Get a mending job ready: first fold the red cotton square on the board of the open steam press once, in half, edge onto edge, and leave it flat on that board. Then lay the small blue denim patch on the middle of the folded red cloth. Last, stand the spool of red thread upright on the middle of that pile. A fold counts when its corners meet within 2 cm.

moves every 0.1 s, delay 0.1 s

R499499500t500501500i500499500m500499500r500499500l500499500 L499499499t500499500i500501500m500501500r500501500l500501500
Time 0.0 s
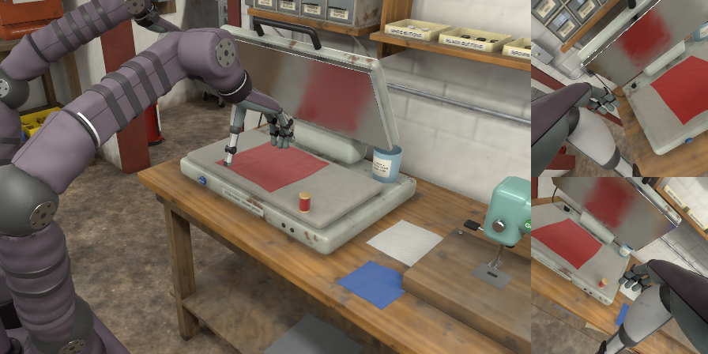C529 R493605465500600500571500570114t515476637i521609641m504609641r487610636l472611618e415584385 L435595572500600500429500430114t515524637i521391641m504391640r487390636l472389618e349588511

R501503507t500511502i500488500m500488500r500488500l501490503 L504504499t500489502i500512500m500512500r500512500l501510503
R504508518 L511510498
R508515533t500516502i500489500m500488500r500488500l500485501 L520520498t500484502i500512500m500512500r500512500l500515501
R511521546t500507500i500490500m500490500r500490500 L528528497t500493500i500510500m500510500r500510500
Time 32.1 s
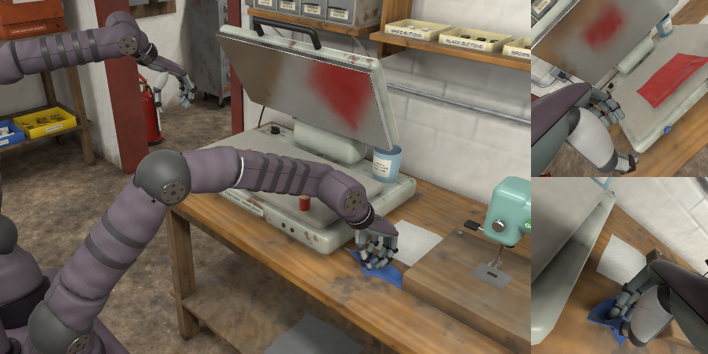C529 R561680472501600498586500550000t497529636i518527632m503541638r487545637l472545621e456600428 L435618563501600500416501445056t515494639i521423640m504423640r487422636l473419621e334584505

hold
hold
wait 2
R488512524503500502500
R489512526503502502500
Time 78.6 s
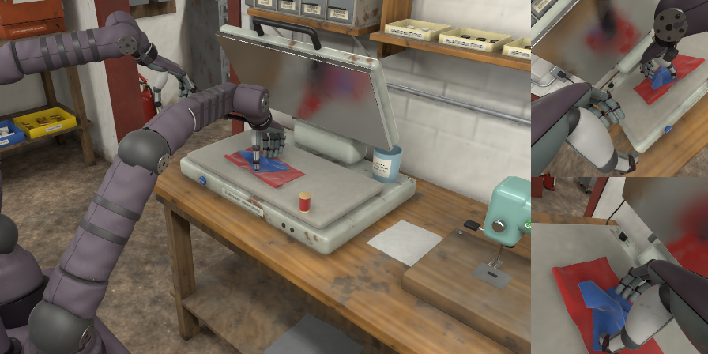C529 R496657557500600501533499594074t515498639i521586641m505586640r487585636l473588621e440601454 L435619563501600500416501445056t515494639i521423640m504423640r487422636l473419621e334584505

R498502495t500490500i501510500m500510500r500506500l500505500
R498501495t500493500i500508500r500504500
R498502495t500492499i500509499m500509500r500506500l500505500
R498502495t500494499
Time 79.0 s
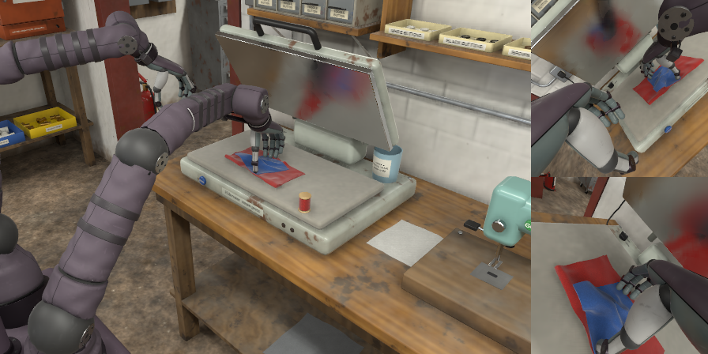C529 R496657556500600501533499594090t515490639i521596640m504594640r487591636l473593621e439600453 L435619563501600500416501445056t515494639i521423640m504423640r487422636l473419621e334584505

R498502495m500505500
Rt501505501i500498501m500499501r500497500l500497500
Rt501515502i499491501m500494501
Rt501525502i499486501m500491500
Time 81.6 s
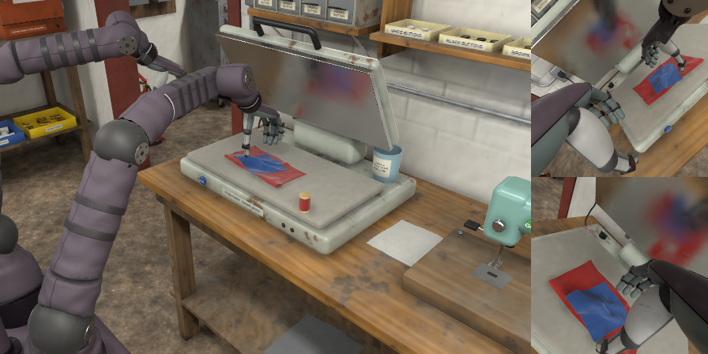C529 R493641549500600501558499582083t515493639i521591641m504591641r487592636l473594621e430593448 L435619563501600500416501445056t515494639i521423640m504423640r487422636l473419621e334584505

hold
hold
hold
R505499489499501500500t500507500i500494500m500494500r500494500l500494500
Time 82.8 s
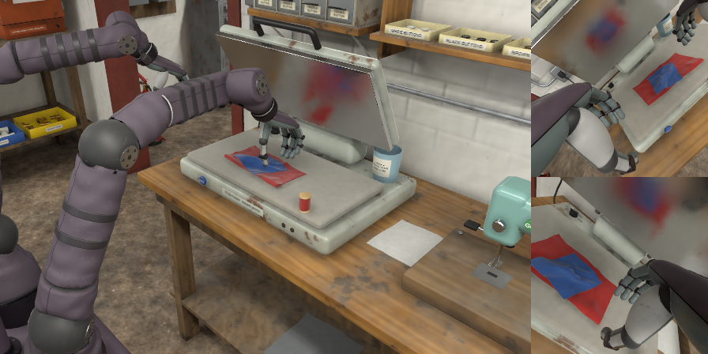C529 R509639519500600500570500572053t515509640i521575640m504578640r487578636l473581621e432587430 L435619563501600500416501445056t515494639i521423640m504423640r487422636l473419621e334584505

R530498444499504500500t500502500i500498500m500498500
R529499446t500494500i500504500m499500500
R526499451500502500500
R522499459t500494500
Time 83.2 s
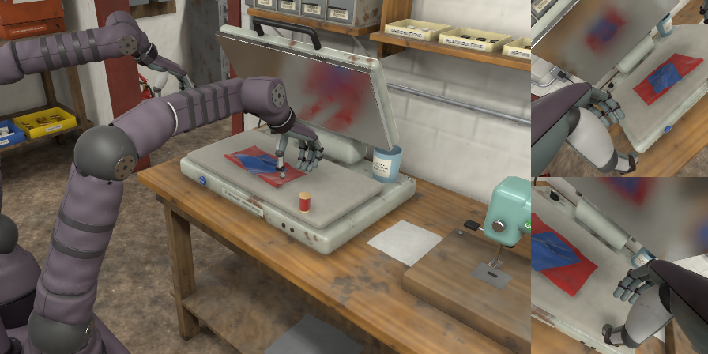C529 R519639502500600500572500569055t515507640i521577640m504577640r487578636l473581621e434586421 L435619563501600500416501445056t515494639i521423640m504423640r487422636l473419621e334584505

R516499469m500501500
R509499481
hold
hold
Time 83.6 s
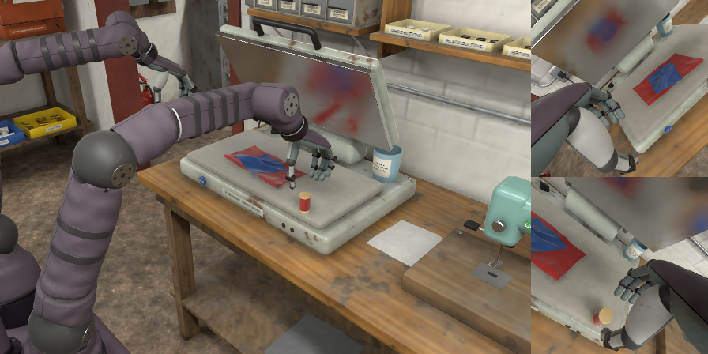C529 R522639496500600500572501569056t515507640i521577640m504578640r487578636l473581621e435586417 L435619563501600500416501445056t515494639i521423640m504423640r487422636l473419621e334584505

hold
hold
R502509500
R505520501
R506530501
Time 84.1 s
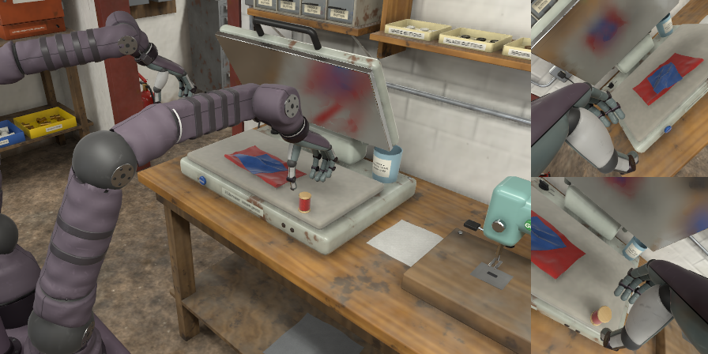C529 R523641496500600499572501569056t515506640i521577640m504578640r487578636l473581621e435586417 L435618563501600500416501445056t515494639i521423640m504423640r487422636l473419621e334584505

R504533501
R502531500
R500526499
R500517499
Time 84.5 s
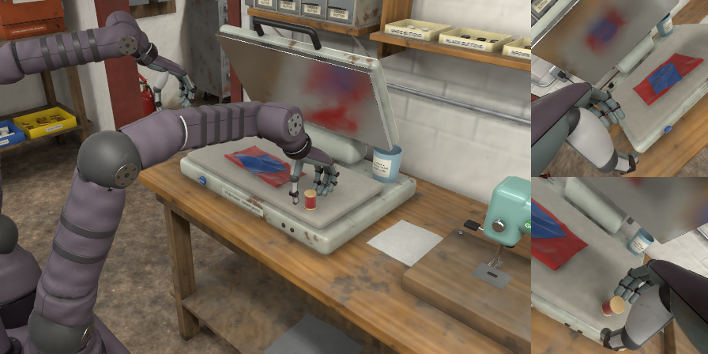C529 R524651497500600499572501569056t515506640i521577640m504578640r487578636l473581621e436587419 L435619563501600500416501445056t515494639i521423640m504423640r487422636l473419621e334584505

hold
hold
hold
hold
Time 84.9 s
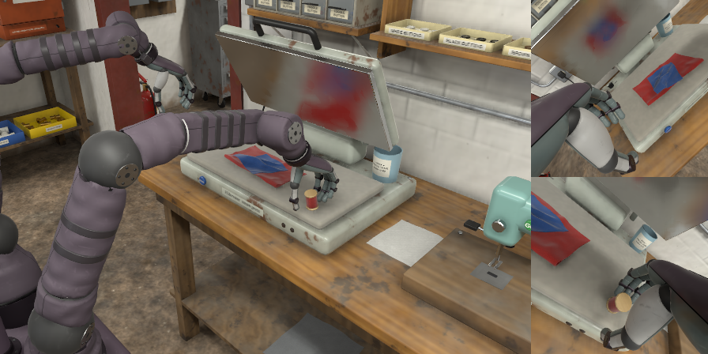C529 R524654497500600499572501569056t515506640i521577640m504578640r487578636l473581621e436587419 L435619563501600500416501445056t515494639i521423640m504423640r487422636l473419621e334584505

R503499502501500500500
R508499504
R512499506
R512500506
R508500505
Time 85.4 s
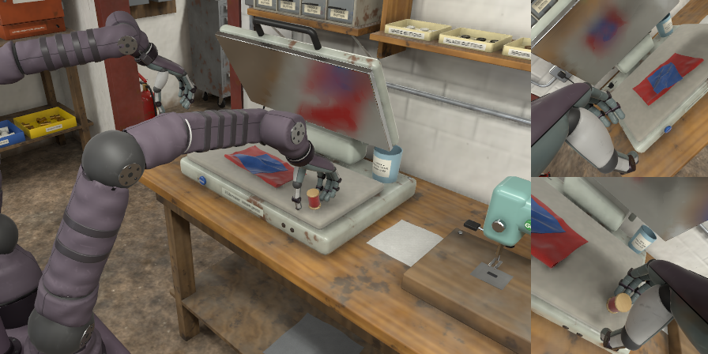C529 R527654498500600500572500569056t515506640i521577640m504578640r487578636l473581621e438588422 L435619563501600500416501445056t515494639i521423640m504423640r487422636l473419621e334584505

R504499502501500499500
hold
hold
hold
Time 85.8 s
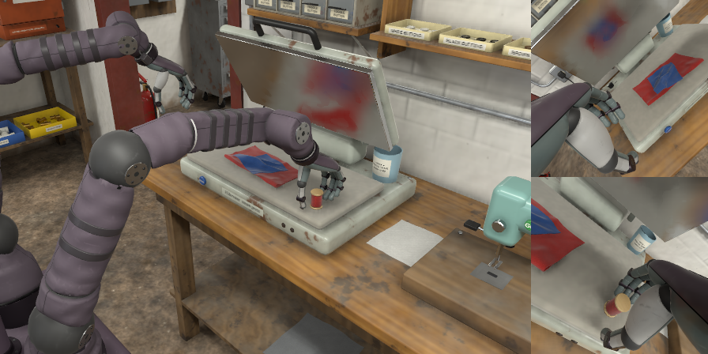C529 R529654499500600501572499569056t515506640i521577640m504578640r487578636l473581621e439589423 L435619563501600500416501445056t515494639i521423640m504423640r487422636l473419621e334584505

hold
R502499501499500500500
R505500502
R508500504
R508499504
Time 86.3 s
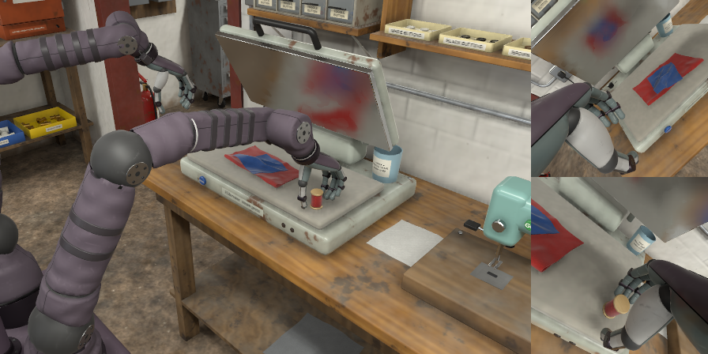C529 R530654500500600500572500569056t515506640i521577640m504578640r487578636l473581621e440589424 L435619563501600500416501445056t515494639i521423640m504423640r487422636l473419621e334584505

R506499502
hold
R500499500
R499499500500501500500
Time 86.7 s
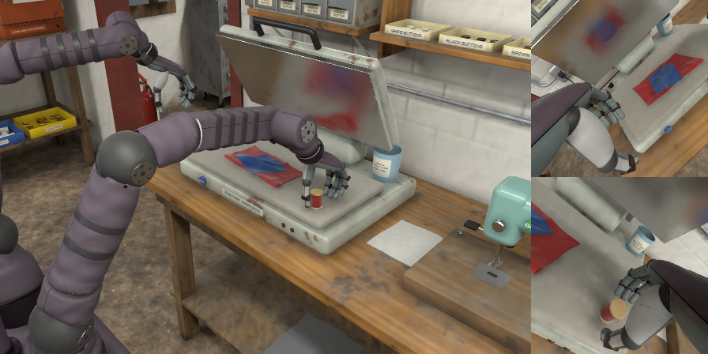C529 R532654500500600500572500569056t515506640i521577640m504578640r487578636l473581621e441590426 L435619563501600500416501445056t515494639i521423640m504423640r487422636l473419621e334584505

hold
hold
hold
Rt500505500i500495500m500495500r500495500l500495500
hold
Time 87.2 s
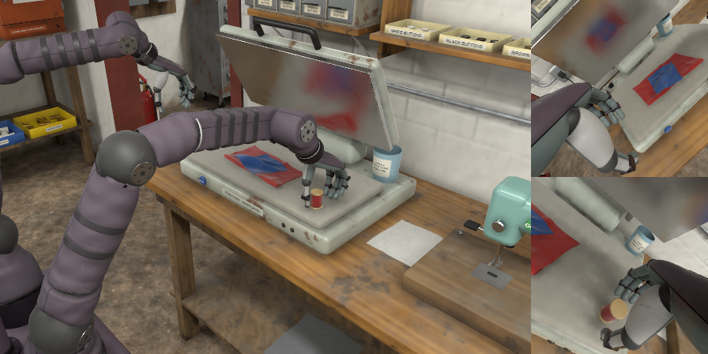C529 R532654501500600500573500569055t515507640i521576640m504577640r487577636l473580621e441590426 L435619563501600500416501445056t515494639i521423640m504423640r487422636l473419621e334584505

Rt500504500r500495500l500495500
Rt500502500i500496500m500495500r500495500l500495500
Ri500496500r500495500l500495500
Rt500496500i500496500m500495500r500495500l500495500
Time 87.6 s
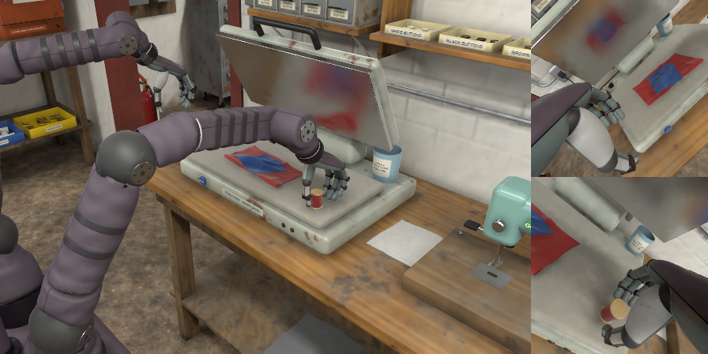C529 R532654501500600500573500569044t515512640i521570640m504570640r487570636l473573621e441590426 L435619563501600500416501445056t515494639i521423640m504423640r487422636l473419621e334584505

Ri500496500m500495500r500495500l500495500
Ri500496500r500495500l500495500
Rt500499500i500496500m500495500r500495500l500495500
Ri500496500m500495500r500495500l500495500
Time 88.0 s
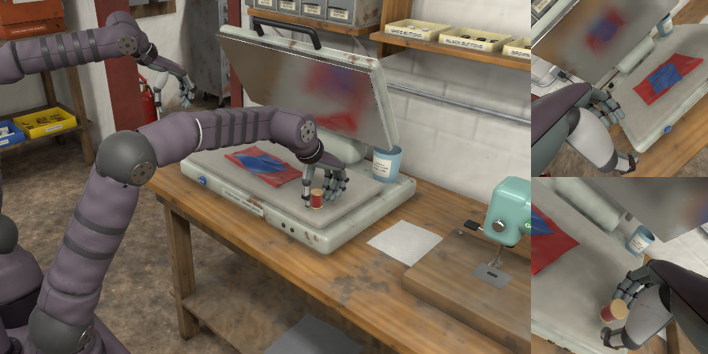C529 R532654501500600500573500569043t515508640i521565640m504565640r487564636l473567621e441590426 L435619563501600500416501445056t515494639i521423640m504423640r487422636l473419621e334584505

Ri500496500r500495500l500495500
Ri500496500m500495500r500495500l500495500
Ri500496500m500495500r500495500l500495500
Ri500496500r500495500l500495500
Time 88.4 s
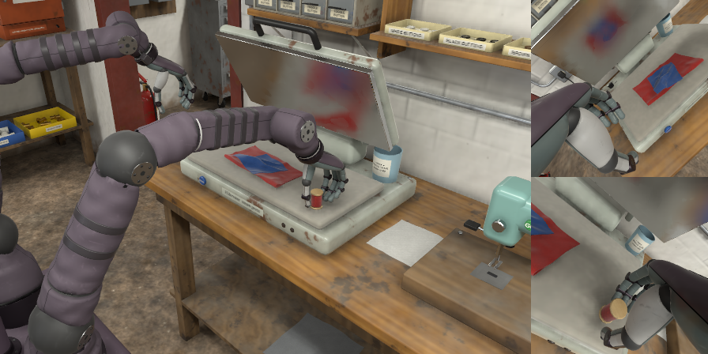C529 R532654501500600500573500569037t515508640i521560640m504558640r487558636l473560621e441590426 L435619563501600500416501445056t515494639i521423640m504423640r487422636l473419621e334584505

Ri500496500m500495500r500495500l500495500
Ri500496500m500495500r500495500l500495500
Ri500496500m500495500r500495500l500495500
Ri500496500m500495500r500495500l500495500
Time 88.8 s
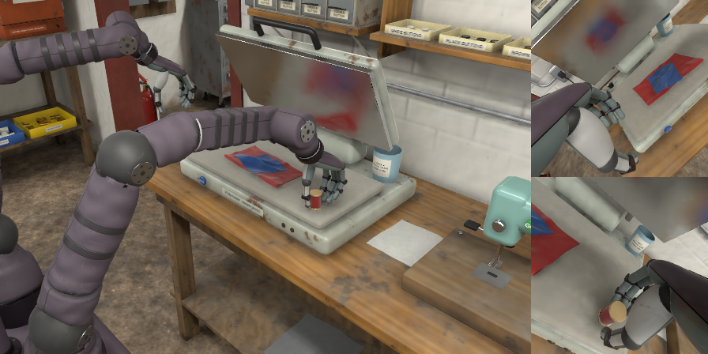C529 R532654501500600500573500569031t515508640i521555640m504552640r487551636l473553621e441590426 L435619563501600500416501445056t515494639i521423640m504423640r487422636l473419621e334584505

Ri500496500m500495500r500495500l500495500
Ri500495500m500495500
Ri500495500m500496500
Ri500495500
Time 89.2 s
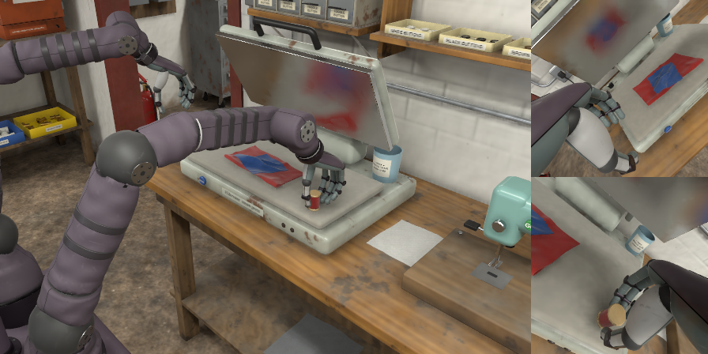C529 R532654501500600500573500569026t515508640i521550641m504547640r487547636l473549621e441590426 L435619563501600500416501445056t515494639i521423640m504423640r487422636l473419621e334584505

Rt500501500i500500499m501500500
Rt500506500i500499499m500499500r500496500l500496500
Rt500510499i500497498m500498499
Rt500511499i499495498
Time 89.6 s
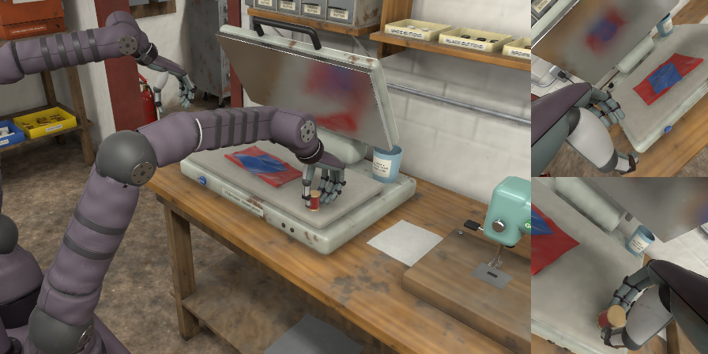C529 R532654501500600500573500569022t515510640i521549640m504546641r487544636l473546621e441590426 L435619563501600500416501445056t515494639i521423640m504423640r487422636l473419621e334584505

Ri499494498m500497498
Rt501512499i499489497m501492498
hold
hold
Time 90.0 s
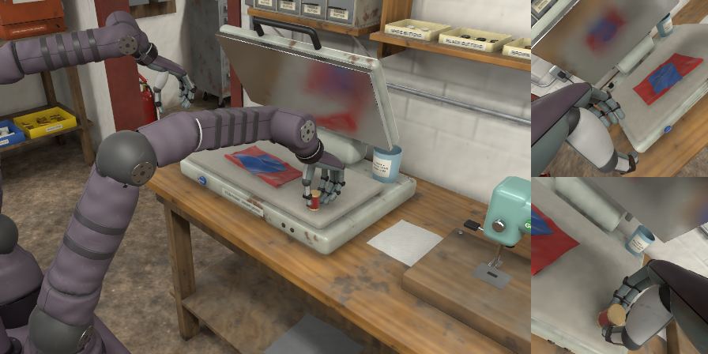C529 R532654501500600500573500569020t515511640i522548641m504544641r487543636l473545621e441590426 L435619563501600500416501445056t515494639i521423640m504423640r487422636l473419621e334584505

hold
hold
R499487499
R499474500
R495462507
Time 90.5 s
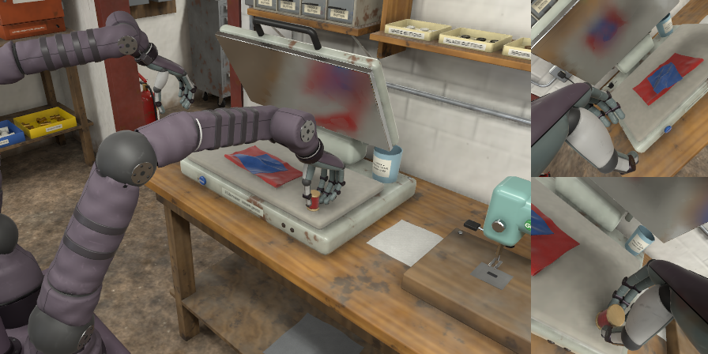C529 R532651501500600500573500569020t516510640i522548641m505543641r487543636l473545621e441590426 L435619563501600500416501445056t515494639i521423640m504423640r487422636l473419621e334584505

R490460515
R481470531
R473482544
R467493555
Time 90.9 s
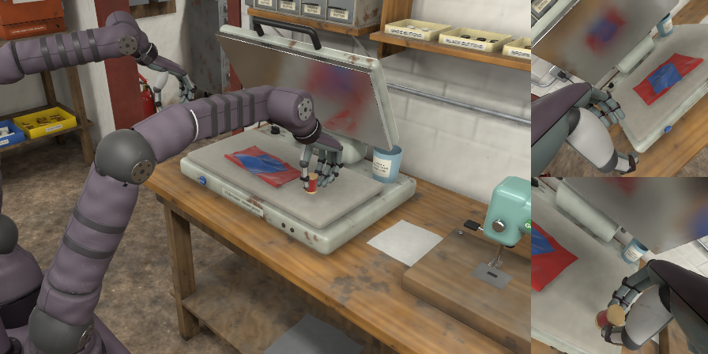C529 R527641509500600500573500569020t516511640i522548641m505543641r487543636l473545621e439590430 L435618563501600500416501445056t515494639i521423640m504423640r487422636l473419621e334584505

R464497559500499500500
R463498560e487508538
R463499560
R463499560
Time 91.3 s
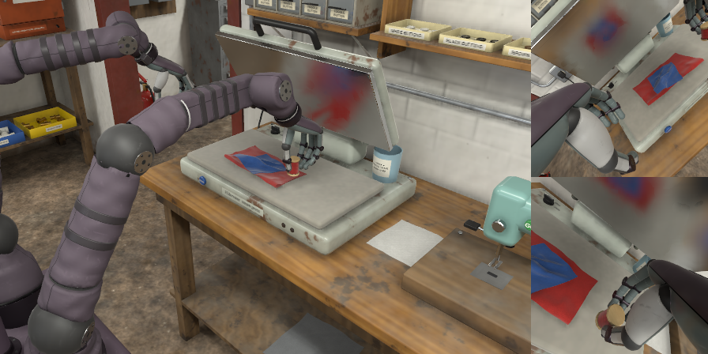C529 R517640526500600500572500569020t516511640i522548641m505543641r487543636l473545621e435592441 L435619563501600500416501445056t515494639i521423640m504423640r487422636l473419621e334584505

R464499560
R465499558
R466501556
R471507546
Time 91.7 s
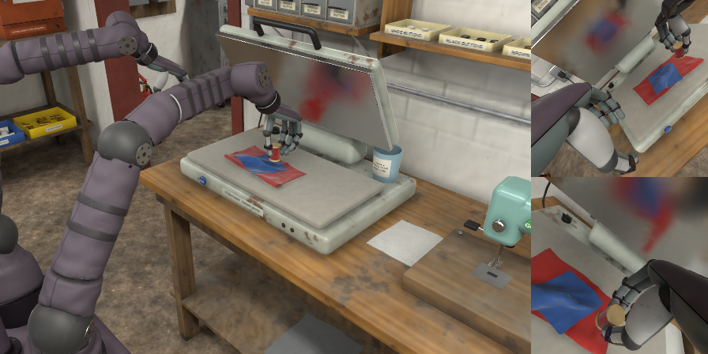C529 R505640545500600499572500569020t516511640i522548641m505543641r487543636l473545621e432598454 L435619563501600500416501445056t515494639i521423640m504423640r487422636l473419621e334584505

R478514535
R487521520
R493526509
R497524502
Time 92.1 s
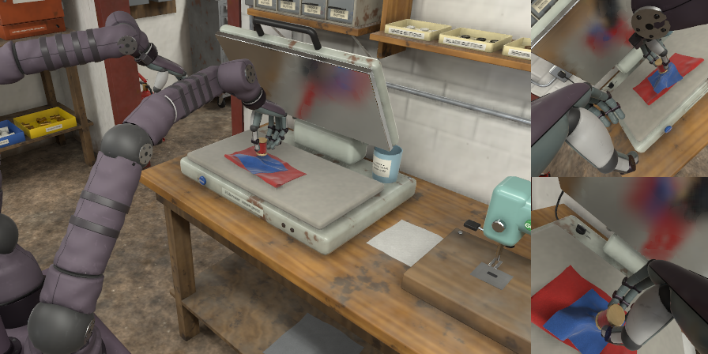C529 R498645557500600500572500569020t516511640i522548641m505543641r487543636l473545621e430601461 L435619563501600500416501445056t515494639i521423640m504423640r487422636l473419621e334584505

R499520500
R500514499
R500512499
hold
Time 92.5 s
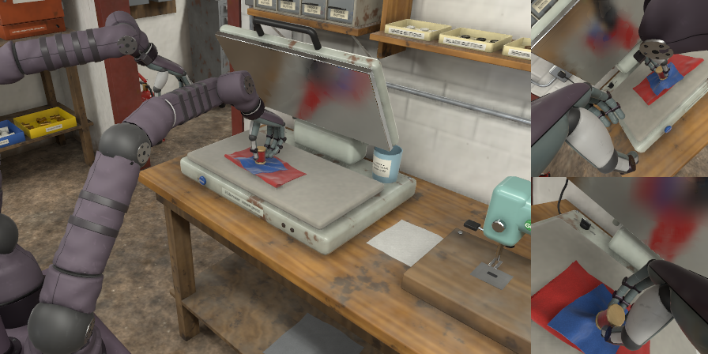C529 R498652557500600500572500569020t516511640i522548641m505543641r487543636l473545621e429601460 L435619563501600500416501445056t515494639i521423640m504423640r487422636l473419621e334584505

hold
hold
hold
Rt501507499i499495498m500497498
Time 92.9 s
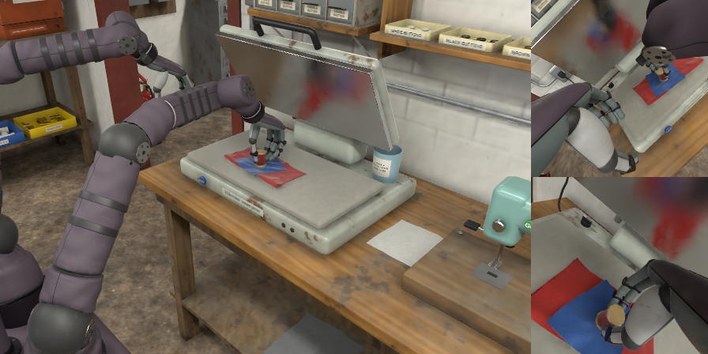C529 R498653557500600500572500569020t516510640i522548641m505543641r487543636l473545621e429601460 L435619563501600500416501445056t515494639i521423640m504423640r487422636l473419621e334584505

Rt499500500i500499500m500499500
Rt500498500i500502500m500502500r500502500l500502500
Rt500496500i500504500m500504500r500505500l500505500
Rt500492499i501516499m501521502r499518501l500518501
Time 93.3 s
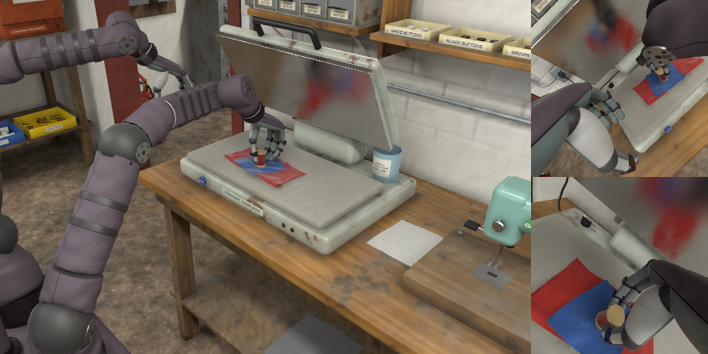C529 R498653557500600500572500569027t516507640i522551641m504547642r487546636l473548621e429601460 L435619563501600500416501445056t515494639i521423640m504423640r487422636l473419621e334584505

Rt500483499i499530499m500529500r499528500l499528501
Rt499491499i499525499m500523499r500524500l500524500
Rt499500500i499514500m499513498r501513499
Rt500510501m499507499r501509500l500509499
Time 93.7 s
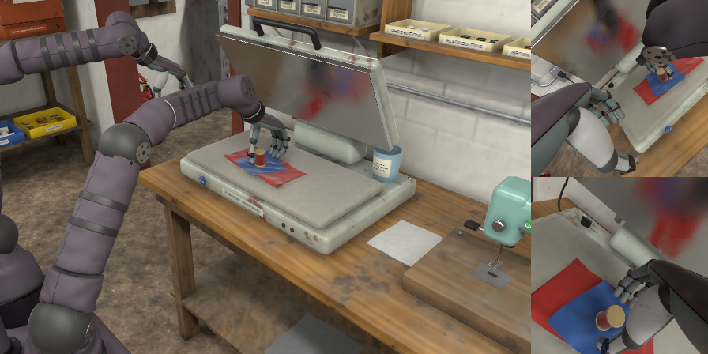C529 R498653557500600500572500569064t515497639i521578641m504573641r487572636l473575621e429601460 L435619563501600500416501445056t515494639i521423640m504423640r487422636l473419621e334584505

Rt500509500
Rt500506500
hold
hold
hold
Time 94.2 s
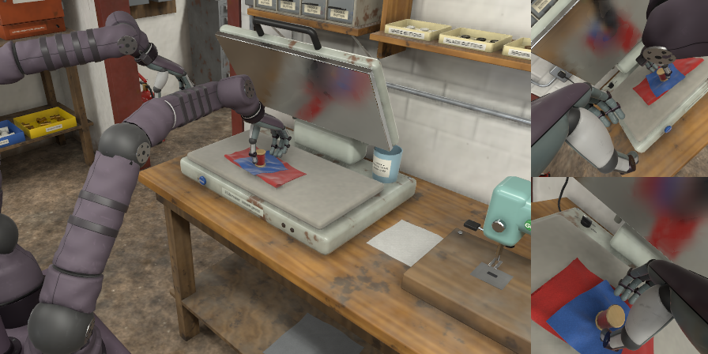C529 R498653557500600500572500569057t515506640i522578641m504578641r487578636l472580621e429601460 L435619563501600500416501445056t515494639i521423640m504423640r487422636l473419621e334584505

R496496495
R492491492
R492480492
R495471494
R498463496
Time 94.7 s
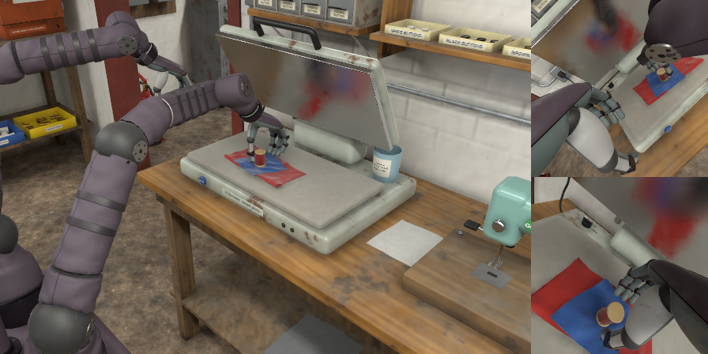C529 R496650555500600500572500569057t515506640i522578641m504578641r487578636l472580621e428599458 L435619563501600500416501445056t515494639i521423640m504423640r487422636l473419621e334584505

R498461493
R496463481
R494468467
R491472451
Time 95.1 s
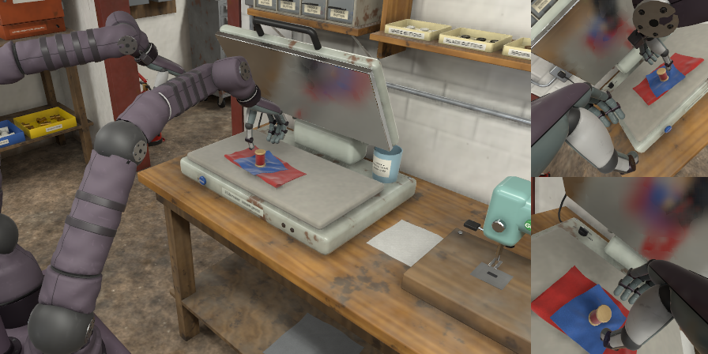C529 R495637550500600500572500569057t515506640i522578641m504578641r487578636l472580621e428596454 L435619563501600500416501445056t515494639i521423640m504423640r487422636l473419621e334584505

R489476440
R488478434
R488480432
R488481434
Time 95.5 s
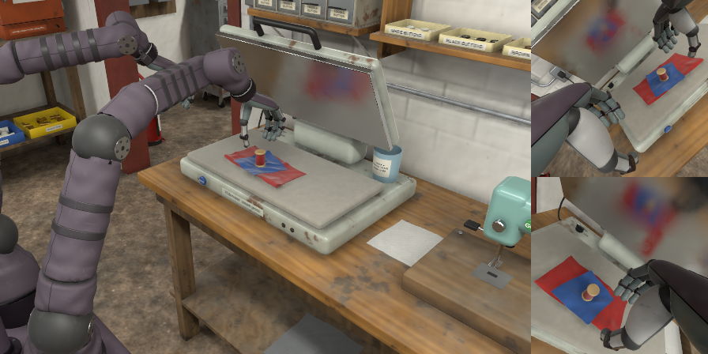C529 R492630533500600500572499569057t515506640i522578641m504578641r487578636l472580621e424586434 L435619563501600500416500445056t515494639i521423640m504423640r487422636l473419621e334584505

R489482438
R491485448
R493488460
R495493476
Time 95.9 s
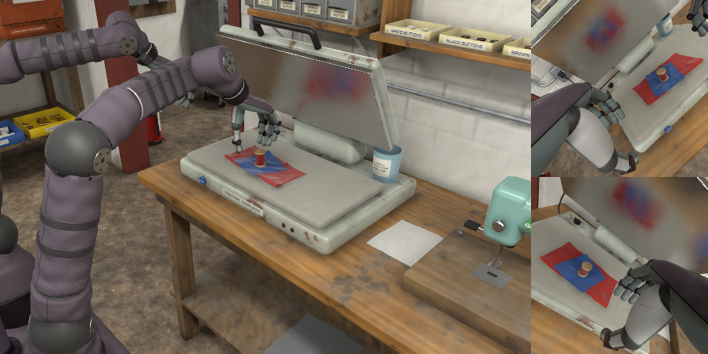C529 R489624514500600501572499569057t515506640i522578641m504578641r487578636l472580621e424583414 L435618563501600500416500445056t515494639i521423640m504423640r487422636l473419621e334584505

R497496488
hold
hold
hold
